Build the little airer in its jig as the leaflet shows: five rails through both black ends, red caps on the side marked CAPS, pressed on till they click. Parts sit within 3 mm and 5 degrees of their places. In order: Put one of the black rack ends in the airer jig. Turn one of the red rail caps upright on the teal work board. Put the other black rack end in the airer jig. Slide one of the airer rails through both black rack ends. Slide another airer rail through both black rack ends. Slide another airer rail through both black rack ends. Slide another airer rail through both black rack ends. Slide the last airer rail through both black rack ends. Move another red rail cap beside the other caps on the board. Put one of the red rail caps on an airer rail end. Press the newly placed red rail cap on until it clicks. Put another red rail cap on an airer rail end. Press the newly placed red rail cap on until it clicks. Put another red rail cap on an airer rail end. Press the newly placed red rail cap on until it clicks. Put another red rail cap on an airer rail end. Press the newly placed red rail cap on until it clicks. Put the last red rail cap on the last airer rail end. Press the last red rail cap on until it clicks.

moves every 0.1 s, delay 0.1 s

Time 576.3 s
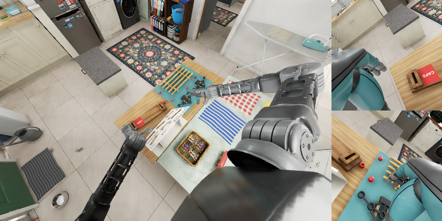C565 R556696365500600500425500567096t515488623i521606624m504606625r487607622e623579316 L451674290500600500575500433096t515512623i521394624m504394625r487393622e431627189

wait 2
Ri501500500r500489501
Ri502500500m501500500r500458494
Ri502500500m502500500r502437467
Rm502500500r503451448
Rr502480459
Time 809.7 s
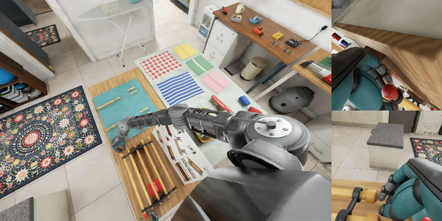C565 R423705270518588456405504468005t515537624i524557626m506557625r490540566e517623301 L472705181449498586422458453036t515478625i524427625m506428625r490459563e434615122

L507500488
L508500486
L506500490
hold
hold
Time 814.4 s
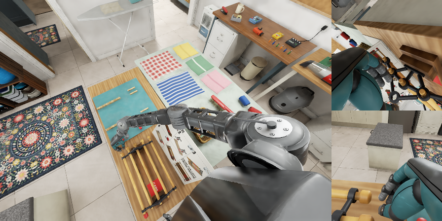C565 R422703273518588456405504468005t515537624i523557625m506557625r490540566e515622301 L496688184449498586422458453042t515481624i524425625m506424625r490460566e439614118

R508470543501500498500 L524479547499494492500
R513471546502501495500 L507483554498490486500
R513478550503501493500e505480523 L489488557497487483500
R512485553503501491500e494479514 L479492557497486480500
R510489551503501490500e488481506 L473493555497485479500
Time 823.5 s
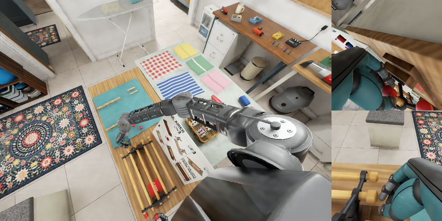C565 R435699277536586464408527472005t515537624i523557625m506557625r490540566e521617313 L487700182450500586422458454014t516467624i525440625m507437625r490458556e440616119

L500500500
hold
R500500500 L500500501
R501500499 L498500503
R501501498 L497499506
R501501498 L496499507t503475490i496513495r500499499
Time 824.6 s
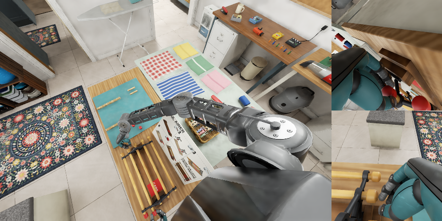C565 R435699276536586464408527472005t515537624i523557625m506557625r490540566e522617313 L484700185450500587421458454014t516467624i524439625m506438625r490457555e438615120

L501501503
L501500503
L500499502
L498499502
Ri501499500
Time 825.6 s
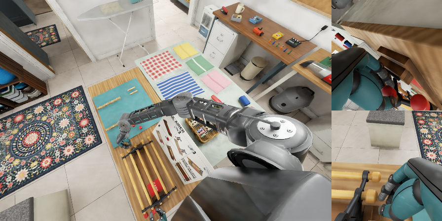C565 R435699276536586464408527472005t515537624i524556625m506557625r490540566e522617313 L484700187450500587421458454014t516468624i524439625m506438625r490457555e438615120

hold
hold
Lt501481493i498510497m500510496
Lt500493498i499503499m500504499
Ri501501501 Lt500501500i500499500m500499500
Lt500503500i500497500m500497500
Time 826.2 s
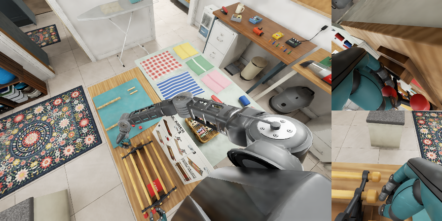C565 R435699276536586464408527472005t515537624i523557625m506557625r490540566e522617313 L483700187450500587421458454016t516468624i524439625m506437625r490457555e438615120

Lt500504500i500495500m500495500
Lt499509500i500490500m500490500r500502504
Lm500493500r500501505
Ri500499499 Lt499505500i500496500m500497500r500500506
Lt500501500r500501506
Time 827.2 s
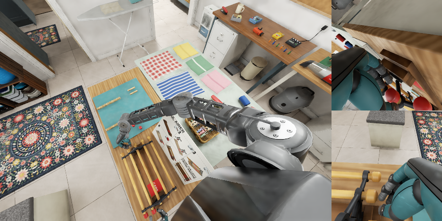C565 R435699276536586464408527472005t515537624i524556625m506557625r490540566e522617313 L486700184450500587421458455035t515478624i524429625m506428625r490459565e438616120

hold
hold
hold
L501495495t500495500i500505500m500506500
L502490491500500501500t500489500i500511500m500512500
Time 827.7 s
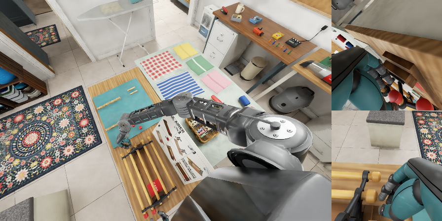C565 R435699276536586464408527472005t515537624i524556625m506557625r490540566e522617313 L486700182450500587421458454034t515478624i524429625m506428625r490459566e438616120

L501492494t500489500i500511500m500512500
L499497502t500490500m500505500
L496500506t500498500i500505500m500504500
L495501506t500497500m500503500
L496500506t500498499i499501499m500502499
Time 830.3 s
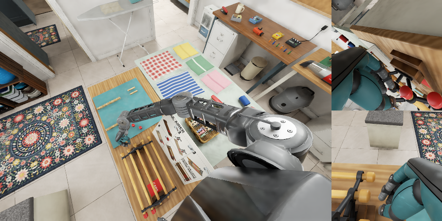C565 R433697281535586463408526472005t515537624i524557626m506557625r490540566e521616313 L490694178450499587422457454020t515470624i524436625m506435625r490460566e438613117

R513472549501500499500 L540475539500499499500t500504500
R519479553502500497500e515483523 L535474544499498497500i500499500
R522487555502500496500e512485519 L521476549499494492500
R522494557502500496500e509489512 L505481554498490487500
R522497555502500495500e505491508 L488489555497487483500
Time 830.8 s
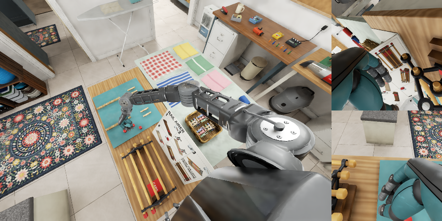C565 R440684307538586465408530473005t515537624i524557626m506557625r490540566e528608324 L507681198446503584422461451042t515482624i523425625m506425625r490460566e445619118

R519497551502500495500e500491505 L477494554497485480500
R515498541502500497500 L471496555497484479500
R511499528501500498500 L471495555497483478500e499515519
R505500514501500498500 L470494554497483478500e499516523
L468493554497484479500e500516525
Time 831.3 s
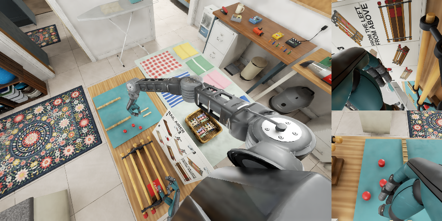C565 R450683331544584467411537474005t515537624i524557626m506557625r490540566e529604327 L495678228430531565429486431042t515482624i523425625m506425625r490460566e446627126

R499500500 L469494554496484479500e501518528
L470496554496484479500e502519533
L470496554497484479500e501518537
L468495553497484479500e500515540
L467495553496484478500e499513543
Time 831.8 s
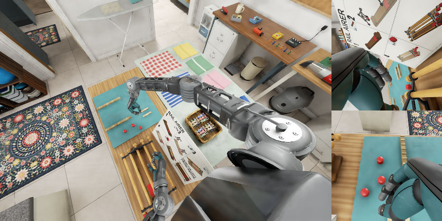C565 R450683332545584468411538474005t515537624i524557626m506557625r490540566e528604327 L478676257432562540453505412042t515482624i523425625m506425625r490460566e446636143

L466496553496484478500e499510546
L462501550497483478500e498507544
L458506545497483479500
L454511540497484480500
L451514536497485480500
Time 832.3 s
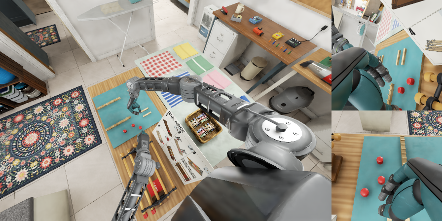C565 R450683332545584468411538474005t515537624i524557626m506557625r490540566e528604327 L458677283454587517487512402042t515482624i523425625m506425625r490460566e446641166

L448518531497486481500
R500500500 L447520528497486482500
L448521526498486482500
L452520524498487483500
L462516517498490487500
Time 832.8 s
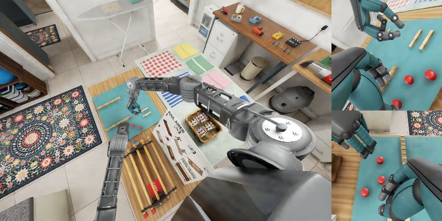C565 R450683332545584468411538474005t515537624i524557626m506557625r490540566e528604327 L431687300486599503518505402042t515482624i523425625m506425625r490460566e442638184

L474510511499493492500
L487506505
L496502501501499499500
hold
hold
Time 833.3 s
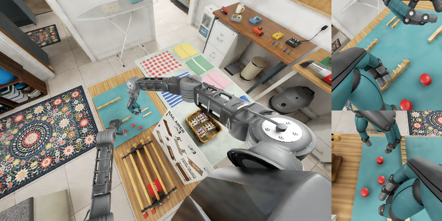C565 R450683332545584468411538474005t515537624i524557626m506557625r490540566e528604327 L420692306500600500529500404042t515482624i523425625m506425625r490460566e440635193

L500510500499500501500
L499520500
L500526500
L500528499
L500526499
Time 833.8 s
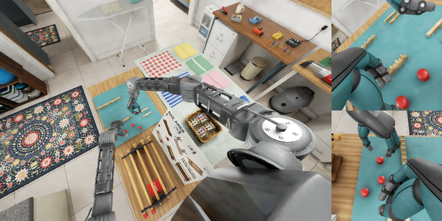C565 R450683332545584468411538474005t515537624i524557626m506557625r490540566e528604327 L419699305500600500529500404042t515482624i523425625m506425625r490460566e442635195

L500521500
L500517500
L500513500
L500507500
hold
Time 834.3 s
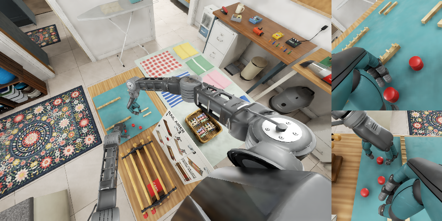C565 R450683332545584468411538474005t515537624i524557626m506557625r490540566e528604327 L420710305500600500529500404042t515482624i523425625m506425625r490460566e444635198

L500500500
hold
Lt500495500i500504500m500505500
hold
Lt500495500i500504500m500505500
Lt500496500i500504500m500505500
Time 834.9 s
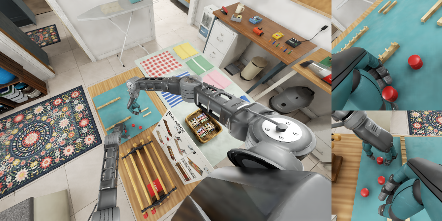C565 R450683332545584468411538474005t515537624i524557626m506557625r490540566e528604327 L420711305500600500529500404034t515478624i523428625m506429625r490460566e445635198

Lt500496500i500504500m500505500
Lt500496500i500504500m500505500
Lt500496500i500504500m500505500
Lt500496500i500504500m500505500
Lt500496500i500504500m500505500
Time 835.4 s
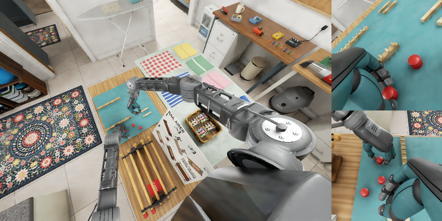C565 R450683332545584468411538474005t515537624i524557626m506557625r490540566e528604327 L420711305500600500529500404021t515472624i523435625m506437625r490460566e445635198

Lt500501500i500505500m500500499
Li500505500m500500499
Lt500493498i500502499m500504498
Lt502481495i499505498m500509497r500500497
Lt502480495
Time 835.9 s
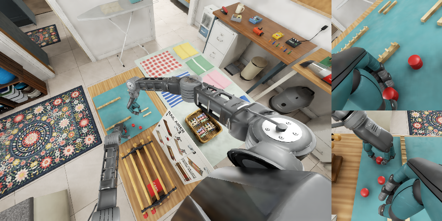C565 R450683332545584468411538474005t515537624i524557626m506557625r490540566e528604327 L420711305500600500529500404018t515472624i524438625m506439625r490460566e445635198

L500498500t502480494i499508498m499509497r500500497
L501488500500501501500t501480494i499509497m499511496r500500497e494498495
L504477499500502502500
L518470492501507508500t501480493r500500497
L536469483502512515500i498509497r500499497
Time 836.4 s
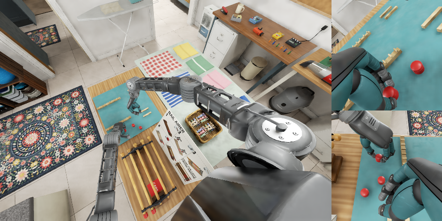C565 R450683332544584468411538474005t515537624i524557626m506557625r490540566e528604327 L421704305496600500526501404016t515470624i524438625m506439625r490460561e443635196

L548471476503515520500t502478492i498510497m500511495
L551471475504517521500t502475491i498511496m500513494r500499497
L551469475504518522500t503473489i498513495m499514493r500499498
L550469475503518522500
L549473473503517522500r500499499
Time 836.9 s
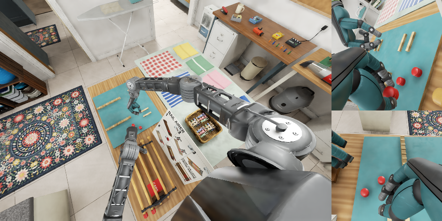C565 R450683332545584468411538474005t515537624i524557626m506557625r490540566e528604327 L445687293461591513494512401015t516469624i524439625m506440625r490458557e445641175

L548479468503517522500r500499499e503501470
L545485460503517522500e500498465
L541491453503517522500e500495459
L537497449503517521500e501492456
L535502447503516520500e501488455
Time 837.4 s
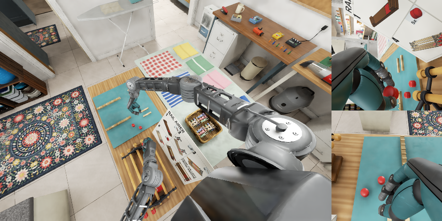C565 R450683332545584468411538474005t515537624i524557626m506557625r490540566e528604327 L469677273435568535458508409014t516468624i525438625m505440625r490457556e447641157

L533504445503515519500e501485456
R499500498 L532505444503515519500e500482458
R496503489 L530505443503515519500e498481462
R492505476 L530505442503515519500t501475490i497514495e498480466
R488508462 L530505441503515519500e498480471
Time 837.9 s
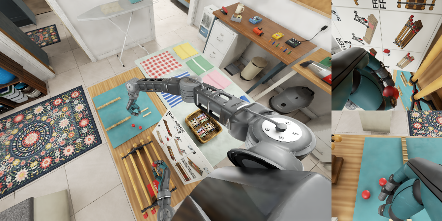C565 R449684329544584468411538474005t515537624i524557626m506557625r490540566e528604327 L486677243429540558434493425014t516468624i525438625m505441624r490457556e447632133

R485509452 L530505442503515520500e498481476
R484510447 L529504444504515520500e499483481
R484510446 L529504445504514519500e500486484
R491514447 L527506445503514518500
R499519449 L522511445503513517500
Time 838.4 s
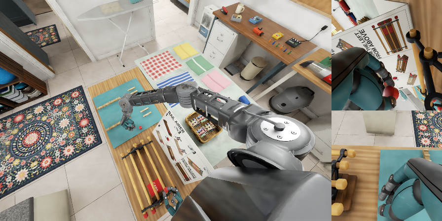C565 R441689302545584468411538474005t515537624i524557626m506557625r490540566e525609322 L503679213439512579422470445014t515468624i525438625m505441624r490457556e446622121

R507520459 L508522447502510513500
R511515471500499501500 L493533452501506508500
R509509484 L481539461501503504500
R506503490e503500502 L478538472
R504500492 L481524493500500501500
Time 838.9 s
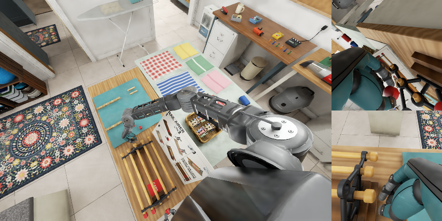C565 R445697285544584469411537474005t515537624i524557626m506557625r490540566e527614319 L502694187450500587422458454014t515468624i525438625m505441624r490457556e445619117

R504499493 L486510510i496515494
R503500496 L492503511
hold
hold
R500500500
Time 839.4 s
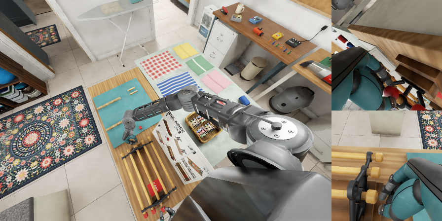C565 R446697282544584469411537474005t515537624i524557626m506557625r490540566e528614320 L497698189450499586422457454014t515468624i523438625m505441624r490457556e444620119

hold
L501501501504497502500
L501502502508495505500
L503502504510494506500
L501502503510494506500
L500501503506496503500
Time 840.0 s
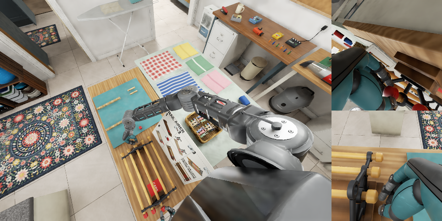C565 R446697282544584469411537474005t515537624i524557626m506557625r490540566e528614320 L497698190445488583427458446014t515468624i523438625m505441624r490457556e449625121

L498500504
L496500503
L496501502
L499501502
L501501502
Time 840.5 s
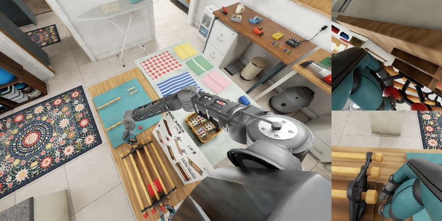C565 R446697282544584469411537474005t515537624i524557626m506557625r490540566e528614320 L496699191443482580430459441014t515468624i523438625m505441624r490457556e451627123

Ri500499500 L501500502
hold
L499499502
L499498502
L498499502t500475490
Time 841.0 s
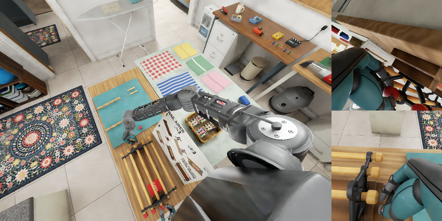C565 R446697283544584469411537474005t515537624i523557626m506557625r490540566e528614320 L497699192443482580430459441014t515468624i523438625m505441624r490457556e452627123

L497501503
Ri501500499 L497501505
L497500506
L499500503
Ri500499500
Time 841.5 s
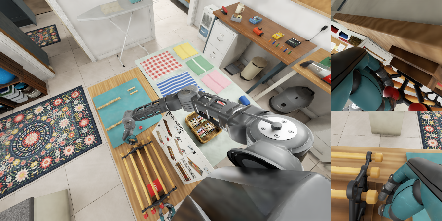C565 R446697283544584469411537474005t515537624i524557625m506557625r490540566e528614320 L495699193442482580431459441014t514469624i523438625m504441624r490457556e451627123

hold
hold
Lt501487496i499507498m501506498
Lt500499500i500501500m500501500
Lt500502500i500498500m500498500
Ri499499500 Lt500503500i500496500m499496500
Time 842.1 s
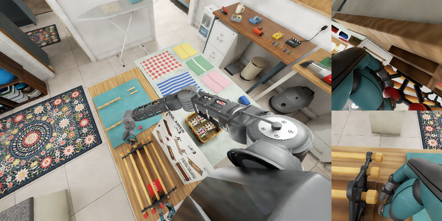C565 R446697283544584469411537474005t515537624i524557625m506557625r490540566e528614320 L495699194443482580430459441016t514471624i523438625m505441625r490457556e451627123

Lt500508499i500490500m500489500r500501502
Lt501508500i500490501m501488501r500502506
Lt501505500i500495500m502492500r500502508
Ri500501500 Lm501498500
L501500498t500499500m501500500r500501504
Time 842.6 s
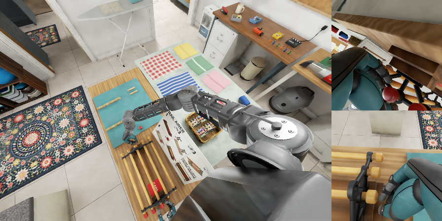C565 R446697282544584469411537474005t515537624i523556625m506557625r490540566e528614320 L495699194443482580431459441036t515479624i523428625m506428625r490459563e451627123

L503500495
L505500490r500500502
L508501485
L507501487
L503500494
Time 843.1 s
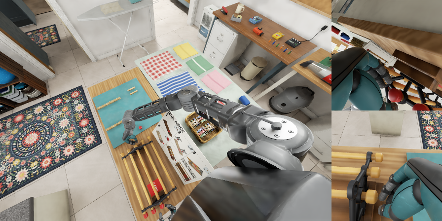C565 R446697282544584469411537474005t515537624i523557625m506557625r490540566e528614320 L498699189443482580430459441035t515478624i523428625m506428625r490460566e452627122

hold
hold
hold
L500494496501500501500t500489500i500511500m500511500
L500488492
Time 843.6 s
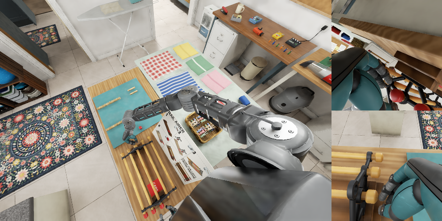C565 R446697283544584469411537474005t515537624i523557625m506557625r490540566e528614320 L498698188443482580431459441034t515478624i523429625m506429625r490460566e453627122

L500491495t500489500i500511500m500512500
L498496502t501498500i500501500m500501500
L497499507t501490497i499505498m500505498r500500498
L496500507t500497500i500503500m500503500r500501500
L496500506r500500501
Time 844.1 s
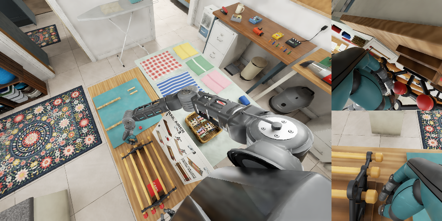C565 R446697283544584469411537474005t515537624i523557625m506557625r490540566e528614320 L497695188443481580431459441006t515463623i523442624m506442624r490460565e451625120

L496500507t500504501i501498501m500499501r500500501
R500500499 L496500507t501491497i500503499m500505498r500499498
R501500498i501500500 L496500507t502481493i499507497m499509496r500500497
L495500507500500500500r500500497
R501500496 L494500507t501491497i499503499m500504498r500500497
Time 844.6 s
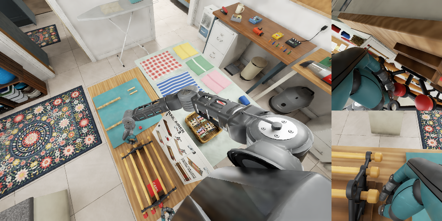C565 R446697283544584469411537474005t515537624i523557625m506557625r490540566e528614320 L496695191443482580430459441000t516455621i523447623m506448623r490460564e450625121

Ri501499500 Lt501494498i500501500m500502499r500500497
L495499504t500508503i501495503m501495502r500500504
R501500497 L497499500i502494503
R500500498 L499499496i502493504m500496502r500500504
L502500493i502493503
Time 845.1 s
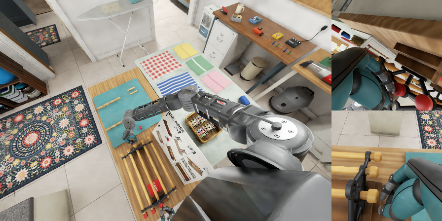C565 R446697283544584469411537474005t515537624i524557625m506557625r490540566e528614320 L496695190443482580430459441002t515462624i523446624m507444625r490460566e450625121

L504500491i501495502
Ri500499500 L505500492
L504500494i499502499
Ri499500500 L502500497
Li499503499
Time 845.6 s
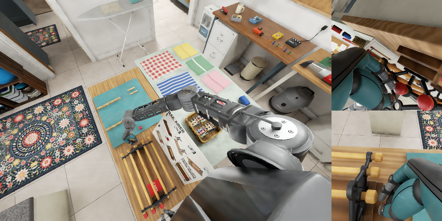C565 R446697283544584469411537474005t515537624i524556625m506557625r490540566e528614320 L498695187443481580431459441006t515463624i524442626m506443625r490460566e451625120

hold
hold
R494496510 L507492495t500512500i500488500m500488500
R491490521 L514484493t500519500i500480500m500481500
R497478531 L522475508t500516500i500484500e501499497
R508470537 L526469529500499499500e502503501
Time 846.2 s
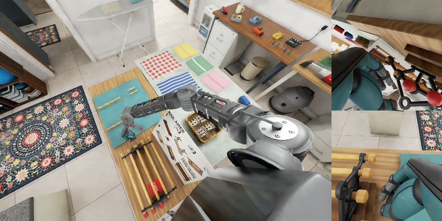C565 R444694288544584469411537473005t515537624i523556625m506557625r490540566e527613320 L502690185443481580431459441033t515477625i524429626m506429625r490460566e452624119

R522474544501500499500 L519471546500496494500
R535486544501500497500e531486522 L505477551499493488500
R543497542501501496500e535489520 L489485554498490482500
R546504541501500497500e537492516 L477491555497487478500
R548507539501500497500e537492513 L472494555497486477500
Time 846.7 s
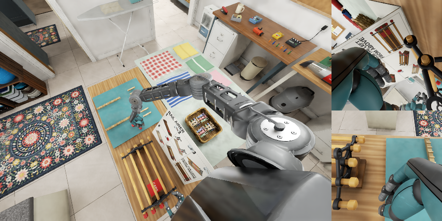C565 R460685312547583470412541475005t515537624i523556625m506557625r490540566e541605331 L504679211430497572432472433042t515482625i523425626m506424625r490460566e453627121

R547506535501500496500 L472495555498486477500
R537505527501500497500 L472496555498486477500
R525504518501500498500 L472495555497486477500
R512502509 L471493555497486477500e504517525
L471492555497486477500e504517530
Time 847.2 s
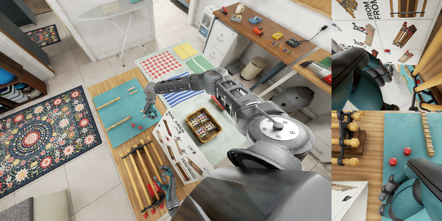C565 R480688327551581471414545476005t515537624i523556625m506557625r490540566e557602336 L488677240420533550446496416042t515482625i523425626m506424625r490460566e455633130

L470493556497486476500e504517534
L469495555497486476500e504517538
L469497554497486477500e503516542
L468498554497486477500e502513546
L467501553498486477500e501509548
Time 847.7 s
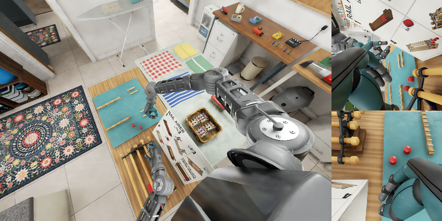C565 R480688327551581472414545476005t515537624i523556625m506557625r490540566e557602336 L472676269432568527472509405042t515482625i523425626m506424625r490460566e457643150

L466504551498486476500
L464509548497486476500
L463512546497486477500
L462516545498486478500
L461520544498487478500
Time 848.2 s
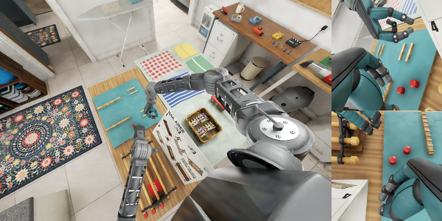C565 R480688327551581472414545476005t515537624i523556625m506557625r490540566e557602336 L453681296463593508504510401042t515482625i523425626m506424625r490460566e457645176

L462521542498487478500
L464520539499488480500
L472516530499490485500
L479512520499493490500
L489507510500497495500
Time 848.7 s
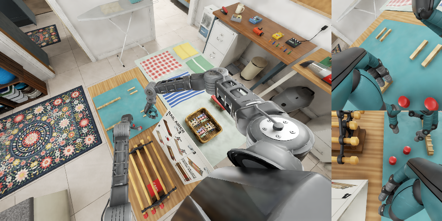C565 R480688327551581472414545476005t515537624i523556625m506557625r490540566e557602336 L436691316497600500527501404042t515482625i523425626m506424625r490460566e455639201

hold
L500501499500500500500
hold
L500502500e497499499
L500510500e493497500
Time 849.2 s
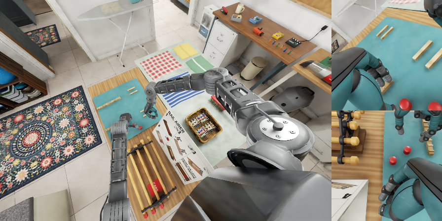C565 R480688327551581472414545476005t515537624i523556625m506557625r490540566e557602336 L435692317500600500529500404042t515482625i523425626m506424625r490460566e454637204

L498520501e492495503
L498527501e497496506
L499530501e498496507
L500526501e496494508
L499521501e495493507
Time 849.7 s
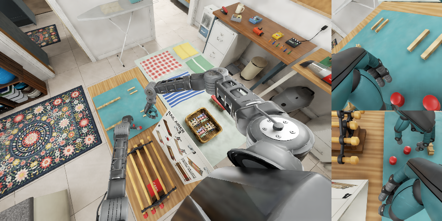C565 R480688327551581472414545476005t515537624i523556625m506557625r490540566e557602336 L434705317500600500529500404042t515482625i523425626m506424625r490460566e451634207

L500516500e497494506
L501513499e499496505
L501508500e500498503
hold
hold
